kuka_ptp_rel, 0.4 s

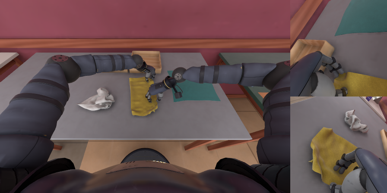R joints 92 39 -113 105 111 -36 -40, 457 -56 16, 0 2 -100, 0 100 2, 26, tips 15 26 124, 23 67 125, 6 68 125, -10 40 66, -21 40 59. L joints 88 13 -108 70 80 -37 23, 643 -35 15, 0 0 -100, -74 67 0, 29, tips 15 -24 124, 24 -68 126, 7 -68 125, -10 -40 66, -21 -39 59. Torso joints 621. Base. Head 0 54. Camera 122 0 522, 58 0 -81, 0 -100 0

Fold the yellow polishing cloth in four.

R: PTP_REL {A1 -0.01, A2 -0.17, A3 0.01, A4 -0.05, A5 -0.06, A6 0.05, A7 0.15}
R: GRIP(14.5)
R: SET_thumb({thumb_x 0.1, thumb_y 4.0, thumb_z 0.0})
R: SET_index({index_x 0.0, index_y -5.5, index_z 0.1})
R: SET_middle({middle_x -0.1, middle_y -4.9, middle_z 0.0})
L: PTP_REL {A1 0.14, A2 0.61, A3 -0.13, A4 1.02, A5 -0.57, A6 0.04, A7 0.68}
L: GRIP(14.8)
L: SET_thumb({thumb_x 0.8, thumb_y -4.2, thumb_z 0.0})
L: SET_index({index_x 0.0, index_y 6.2, index_z 0.1})
L: SET_middle({middle_x 0.0, middle_y 6.2, middle_z 0.0})
